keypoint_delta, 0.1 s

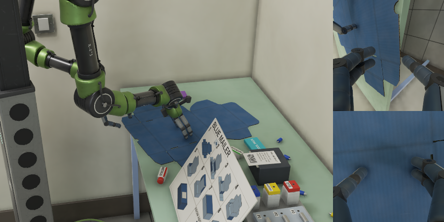R 65 1021 1692, 36 92 13, 43 -4 -90, 75, tips 0 -46 145, 12 45 147, -12 47 146. L -176 986 1709, 69 71 15, -70 70 -15, 45, tips 0 32 145, 12 -30 147, -12 -30 147. Base. Camera 1043, 0 48 87, 100 0 0

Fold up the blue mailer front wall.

R495515506496502502500500494t500498501i500500500m500499501 L501515503502501499507493501t500500500i500500500m500500500 B500500500
